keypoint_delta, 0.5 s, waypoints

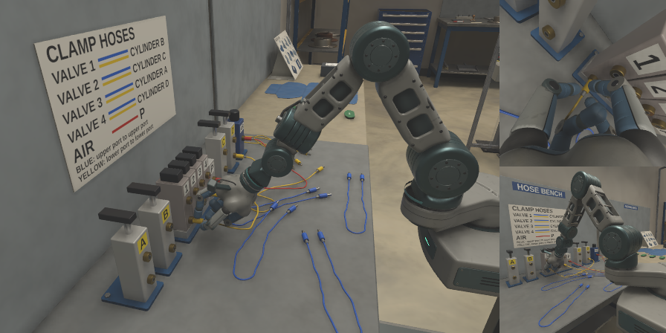R -109 548 756, -65 74 14, 21 0 98, 19, tips 0 -19 158, 27 0 159, 0 18 157, 23 0 99. Base. Camera 606, 0 46 89, 100 1 0

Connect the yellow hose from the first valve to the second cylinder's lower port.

R520468503503502505503504496t500501500i499500500m500501500r500500500 B500500500
